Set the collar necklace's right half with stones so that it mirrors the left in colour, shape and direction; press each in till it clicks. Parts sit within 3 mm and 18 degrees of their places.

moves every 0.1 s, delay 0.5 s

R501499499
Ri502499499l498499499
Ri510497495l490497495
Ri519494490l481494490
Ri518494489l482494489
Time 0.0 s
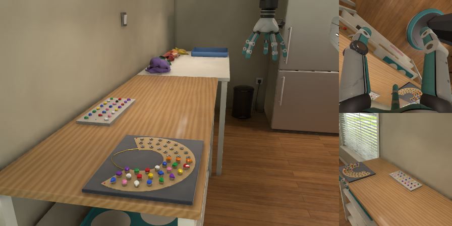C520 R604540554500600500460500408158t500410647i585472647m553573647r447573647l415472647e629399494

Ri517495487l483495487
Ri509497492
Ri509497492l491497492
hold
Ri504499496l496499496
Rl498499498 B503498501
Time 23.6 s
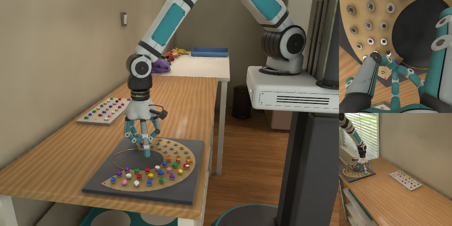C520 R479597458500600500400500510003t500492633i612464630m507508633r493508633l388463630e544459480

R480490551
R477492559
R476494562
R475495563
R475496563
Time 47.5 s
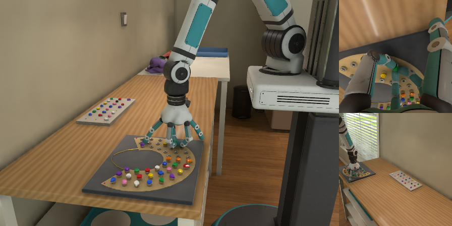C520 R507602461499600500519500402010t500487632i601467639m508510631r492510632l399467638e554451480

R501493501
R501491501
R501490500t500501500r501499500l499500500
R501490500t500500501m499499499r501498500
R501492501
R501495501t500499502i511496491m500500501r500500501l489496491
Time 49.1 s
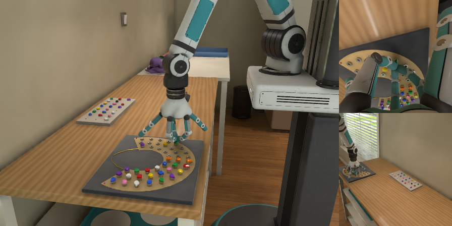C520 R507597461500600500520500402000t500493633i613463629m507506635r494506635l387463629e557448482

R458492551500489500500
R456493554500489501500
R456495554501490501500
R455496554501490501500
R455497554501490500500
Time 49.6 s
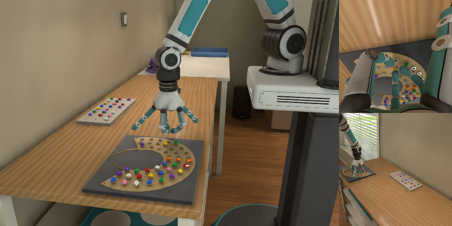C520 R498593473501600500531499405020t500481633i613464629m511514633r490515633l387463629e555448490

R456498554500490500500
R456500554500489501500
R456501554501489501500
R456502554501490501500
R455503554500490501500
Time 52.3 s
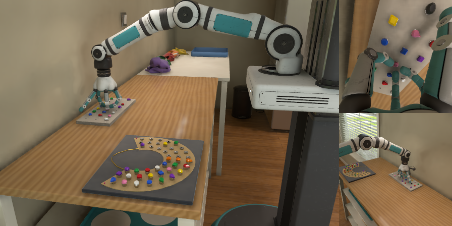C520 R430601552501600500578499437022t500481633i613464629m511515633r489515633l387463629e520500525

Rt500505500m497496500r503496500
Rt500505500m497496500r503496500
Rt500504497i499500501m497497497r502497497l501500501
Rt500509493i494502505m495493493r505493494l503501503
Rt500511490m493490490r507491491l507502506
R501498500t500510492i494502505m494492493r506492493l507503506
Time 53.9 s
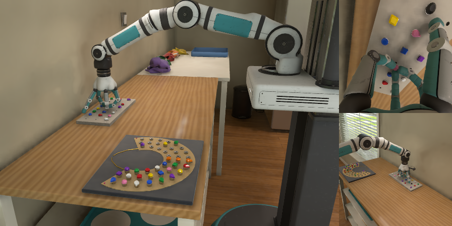C520 R430598552500600500578500437009t500488632i599468640m507510632r492510632l400468640e521497525

R505494495
R509489488m495492494l501501501
R517488478
R525490468
R532491457r506494494l499500499
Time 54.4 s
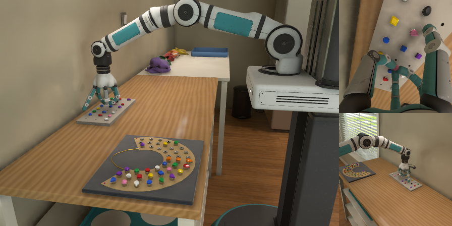C520 R430596552501600500578500438009t500488632i590471645m507510632r492510632l403468642e521496525

R536492449
R538494447
R539495447l502500501
R539497448t500508494l503501502
R539498448
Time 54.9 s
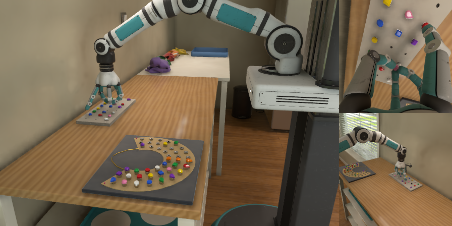C520 R437592543500600500578500438009t500488632i590471645m507510632r492510632l404469643e525484520

R538500447
R538501447
R539502448
R538503449
R533504455
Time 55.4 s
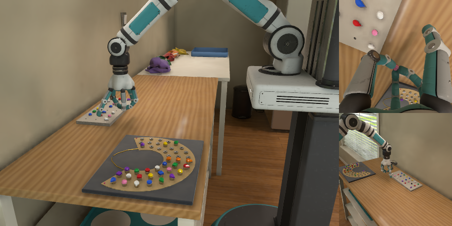C520 R456590514500600500578500438009t500488632i590471645m508510632r492510632l405469643e536463507

R527506463
R519508476
R511507487
R505505494
R503502498
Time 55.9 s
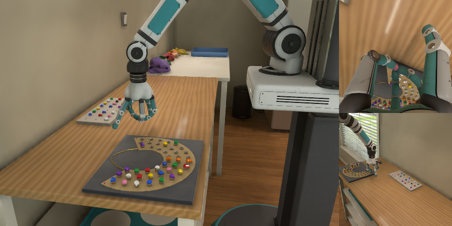C520 R477591485500600501578500438009t500487632i590471645m508510632r492510632l406470644e546454494

R503501500
R502500500
hold
hold
hold
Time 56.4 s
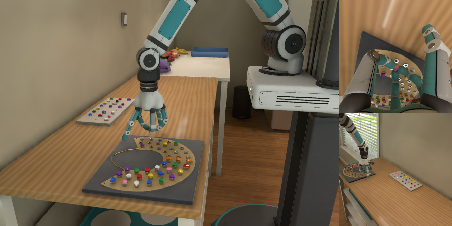C520 R485595473500600500578500438009t500487632i590471645m508510632r492510632l406470644e548453488

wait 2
R501505500t500506495i499500501m496494495r504496496l499500499
R501511500t500505496m497496496r504497497
R501512500t500504497m498496497r503498498l500500499
R500508501t500503498m498497498l502500501
R501506501t500502499i501500499m498497498r502499499l503501501
R501505501i503499498m498498498l502500501
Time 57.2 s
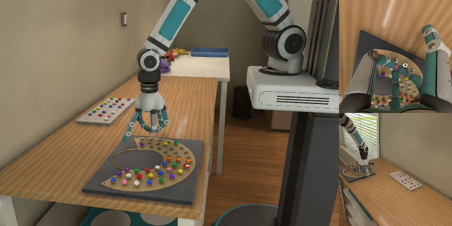C520 R486596473500600500578500438009t500487632i590471645m508510632r492510632l406470644e547454487

R501505500i504499497l499500499
R501506501i505498497m499498498r501499499l497499499
Rt500501499i505498497l496499498
Ri505498498m499498499l496499498
R501501501i504499498l495499497
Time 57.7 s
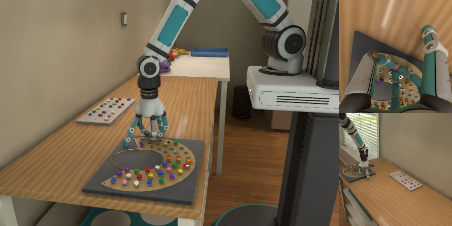C520 R486601473501600500578499438010t500487632i589471645m508510633r493511632l407470644e545456487

R501497501i503499498
R500494501i502500498l495498497
R501491501i502499499l497499498
R501489501i502500499
R501490501l498500499
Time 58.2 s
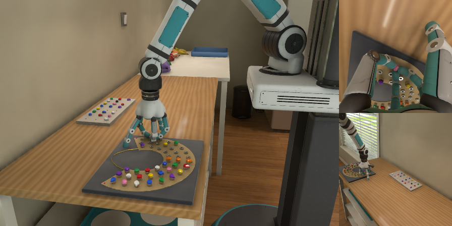C520 R486602472499600499578500438011t500487632i597468641m508511632r492511632l406469643e544456487

R501493501t500501500r500499500
R501496500t500500501i513496490m499500501r500500501l487496490
Rt500503501m497497501r502497501
Rt500504501
Rt500505501i503499497m496496500r503496500
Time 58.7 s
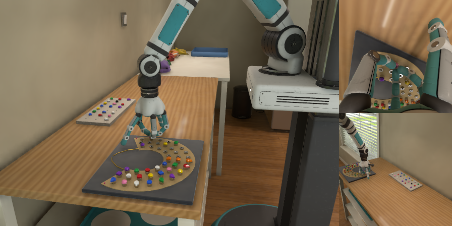C520 R486598472500600500578500438008t500488631i600467639m508509632r493510632l400468639e546455487

Rt500505500m495495501r504495500
R501498502500501500500t500497500m500502499r501501499
R499494507500504500500t500493499m502505498r499505498
R497489514500508500500t500490499m504508497r496508499
R493488526500513500500t500491500m504508499r496507499
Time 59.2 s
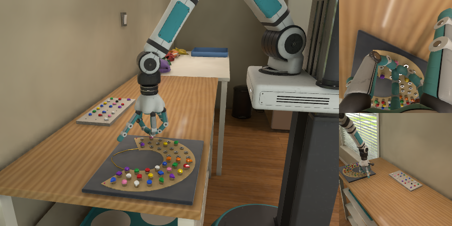C520 R486597472500600500578500438003t500491633i612464630m507507634r493508633l388464630e547454487

R490490538500518500500
R485492550500520500500
R482493558500521500500
R482494561500521500500
R482494561501520500500
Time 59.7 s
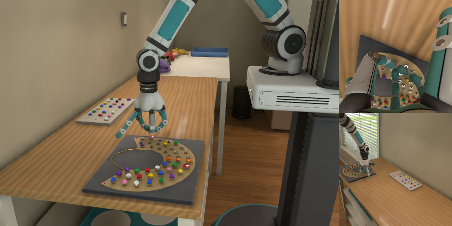C520 R485595475501600500574500433010t500486632i613464629m508510633r492511633l387464629e548453489

R483495561501520500500
R482496561501520501500
R482498561501520501500
R482498561501520500500
R482499561500520500500
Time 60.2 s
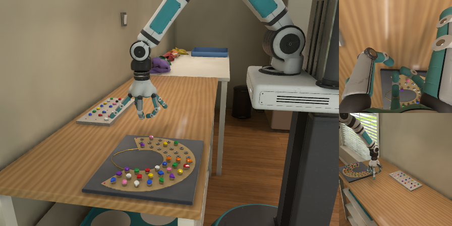C520 R475591505501600499542499409022t500481633i613464629m511515633r489515632l387464629e545455504

R482501561500520500500
R482502561501521500500
R482503561501521501500
R482503561501520501500
R482504560501520500500
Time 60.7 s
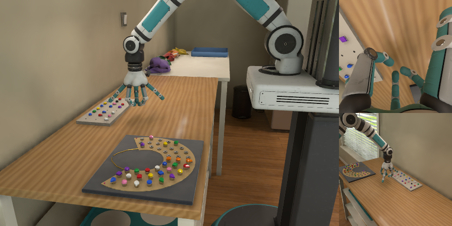C520 R465590538501600499505499400022t500481633i613464629m511515633r489515632l387464629e540462519

R484506553501520500500
R487507542501519501500
R492507528501515501500
R496507516500509501500
R498505507500505501500
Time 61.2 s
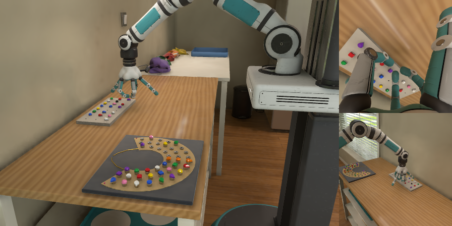C520 R456591568501600499470499404022t500481633i613464629m511515633r489515632l387464629e535475532

R500502503
hold
R501500500
hold
hold
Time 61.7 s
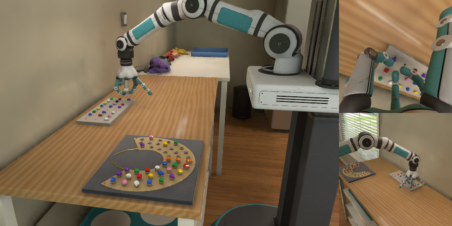C520 R450596589500600499443499418022t500481633i613464629m511515633r489515632l387464629e531492543

hold
hold
hold
R501499499
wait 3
R501505500
R500512500
R500515500
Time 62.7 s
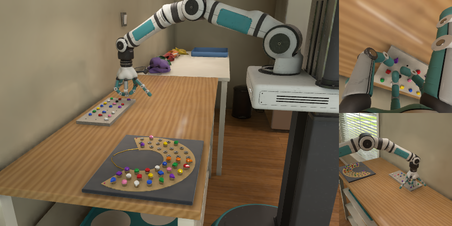C520 R449596589500600499442499418022t500481633i613464629m511515633r489515632l387464629e530492543

R501512499
R502507499
hold
R501499500
Rt500502500m499499500r501499500
Rt500505500m497496500r503496500
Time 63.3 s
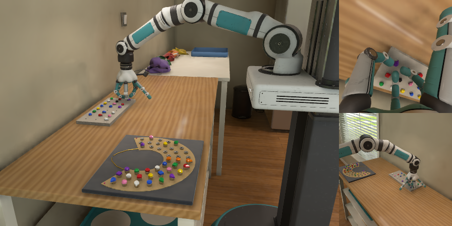C520 R449601589500600499442499418022t500481633i613464629m511515633r489515632l387464629e530495543

Rt500505500
Rt500505500m497496500r503496500
Rt500502499m499498499r501499499
Rt500507495i496501503m496494496r504495496l502500502
Rt500511491i494502505m494491492r506491492l505501504
R501498500t500512490i494502505m493490491r507491491l507502506
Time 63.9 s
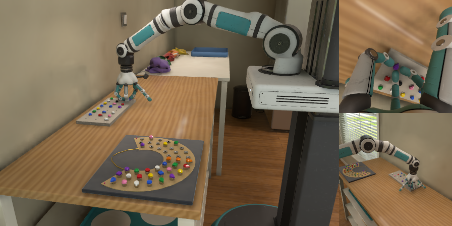C520 R449603589500600499442499418018t500483633i613464629m510514633r490514632l387464629e529496543

R501496500t500511491i494502505r507491493l506502505
R501492500t500511492i494502505m494492493r506492493l506502505
R501489499t500510493i494502504l506502505
R501486499t500509493i494502504r506493493l506502504
R501485500t500508494i493502504m495493494r506493494l505502503
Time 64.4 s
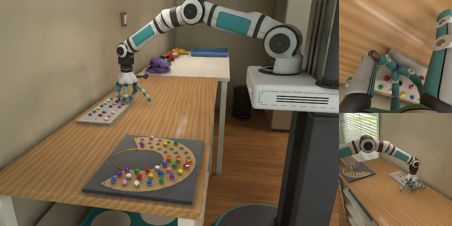C520 R449603589500600499442499418008t500488632i609465633m507510632r492510631l391464632e529496543

R501489500t500507494i493502504r505494494l503501502
Rt500507495i493502504r505494495l505502503
Ri494502503m495494495
Rt500506495i495502503
R501498499m496494495r505495495l503501501
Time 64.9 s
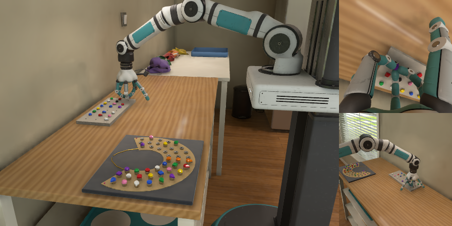C520 R449598589500600499442499418008t500489632i600468639m507510632r493510632l400467640e530493543

R504495494500499500500t500506496l503501501
R507491486500497500500r504495495l503501501
R513490473500494500500t500505496i499500500m496495495l503501502
R519491461500492500500r504495496
R525493448500491500500
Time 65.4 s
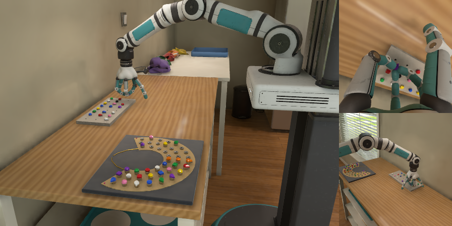C520 R449596589500600499442499418008t500489632i591471644m507510632r493510632l405469643e530492543

R529493440500491500500
R530494437500491499500
R530495437500491499500
R530496437499491500500
R531496438499491500500
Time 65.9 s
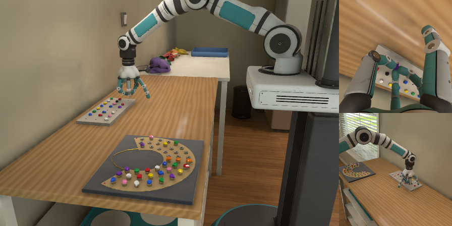C520 R456592575500600500450500413008t500488632i589471645m507510632r493510632l410471645e535475534

R531497438499491499500
R530498437499491499500
R530499437499491499500
R530499438500491500500
R530500438500491500500
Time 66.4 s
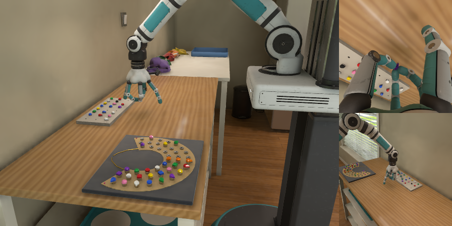C520 R470590545500600500464500407008t500488632i589471645m507510632r493510632l411471646e543460521

R531501438499491500500
R531502438499491499500
R530502438499491499500
R530503438499491500500
R529503439499491500500
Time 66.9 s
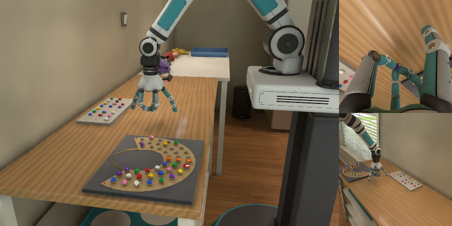C520 R487590507500600501482501402008t500488632i589471645m507510632r493510632l411471646e554448502

R526504446499491500500
R521505456499491500500
R514506471499493499500
R508506484499496499500r505495495l499500499
R504504492
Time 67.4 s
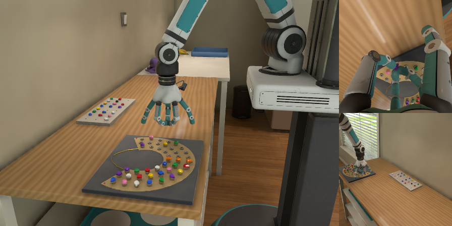C520 R503591473500600501499501400008t500488632i589471645m507510632r493510632l411471646e560445487

R502502496499499500500
Rl501500500
R501500500499500500500
hold
hold
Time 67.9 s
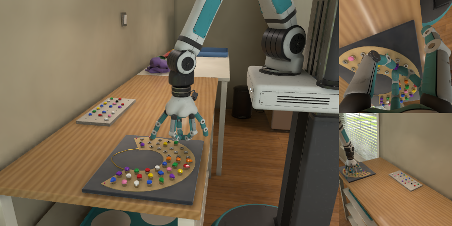C520 R512595455500600501511501401008t500488632i589471645m507510632r493510632l410471645e561446480

hold
hold
hold
hold
hold
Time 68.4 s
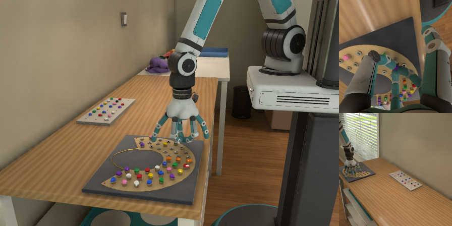C520 R512595454501600500512500401008t500488632i589471645m507510632r493510632l411471645e561447479

R500499502
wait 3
R501506500t500504498m496497497r505496496
R501512500t500503498m497498497r504497496
R501512501t500502499m497498498
R501508501i501500500m498499499r503498497l499499500
R501507501t500501499i503499499l498499499
R501508501i504498498m499498499r502498498l497499498
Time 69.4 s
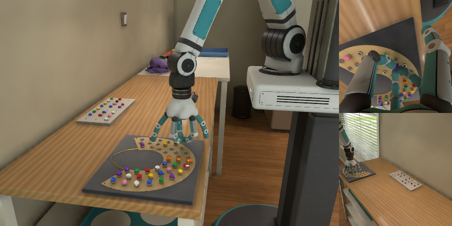C520 R512595455500600500512500401008t500488632i589471645m507510632r493510632l411471645e560447479

R501509501i505498497r502499498l497499498
R500508501i505498497m499498499l493500497
R500507501t500502499i505499497r500499500l492500497
Ri504499498l492500496
R500503502i504499498l491500496
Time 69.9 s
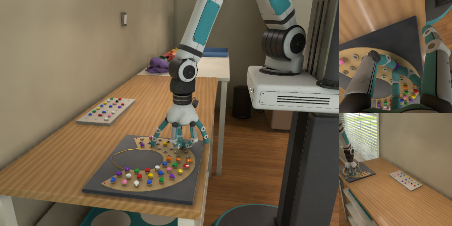C520 R512600454499600500512500401008t500488633i590471645m507510632r493510632l408470644e557449478

R500499502t500502499m500499501l491500495
R500496501i502499499l491500495
R499494501m500499500r502499500l491500495
R500491501i501500499m499499499
R501490501l497500499
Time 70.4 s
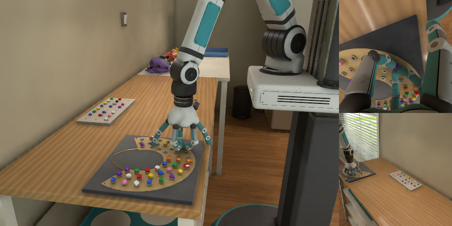C520 R512601454498600500511500401008t500487632i597469641m507510631r492510631l409467644e557450477

R501492501l498500499
Rt500501500
R501498500t500502501i512496490m498498501r501499501l489496491
Rt500504501m497497501r502497501
Rt500504501r503497501
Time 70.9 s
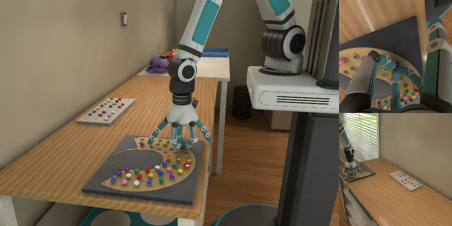C520 R512599454500600500511500401007t500489632i600467639m508510632r493509632l400467639e558449478

R501499501t500505501m496495501r504496501l497499497
R500498502t500497500i501500500m499501499r500501499
R497494505500501500500t500492499m501504498r498505498l499500499
R491490510500502500500t500489499i500500501m504508499r496508499
R483489520500504500500t500491500m504507499r496508500l497499497
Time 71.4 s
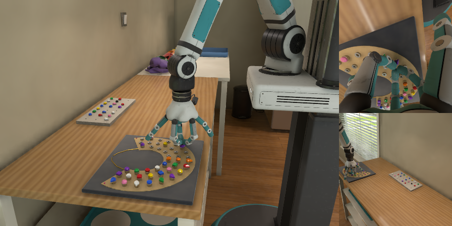C520 R512597454501600500512500401003t500492632i610464631m507508634r493508633l389464631e559448479

R474490529500505500500r497505500
R466492538500505500500i501499499
R460493544500506501500
R457494546501506501500
R457494546501506500500
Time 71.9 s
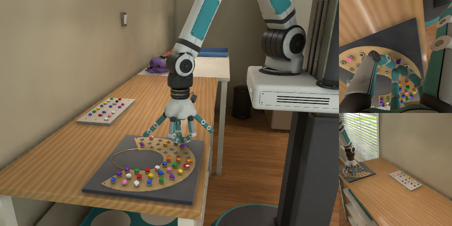C520 R509595457501600500509500400014t500485632i613464629m509512633r491512633l389464631e559447482

R457495546500506500500
R457496546500506501500
R457497546501505501500
R457499546501505501500
R457500546501506501500
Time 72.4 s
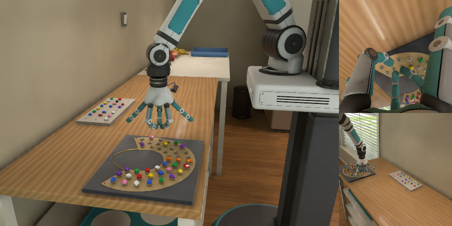C520 R488591479500600499499500400021t500481633i613463629m511515633r489515633l388463630e551450492

R458500546500506500500
R458501546500506500500
R457503546501506501500
R458504546501506501500
R459504545500505501500
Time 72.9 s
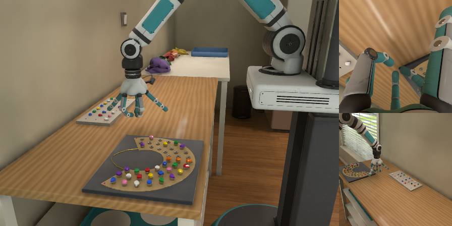C520 R467590501501600499490499401021t500481633i613463629m511515633r489515633l388463630e541458501

R463505540500505501500
R470507533501506501500
R480507522501504501500
R490507512500503501500
R495505505
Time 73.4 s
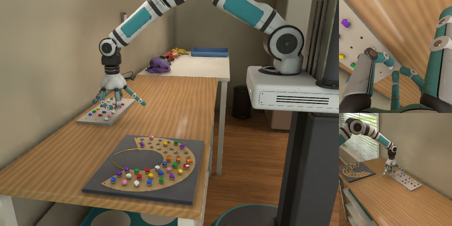C520 R443591526501600500478500402021t500481633i613463629m511515633r489515633l388463630e529475513

R498502503
hold
R501500501
hold
hold
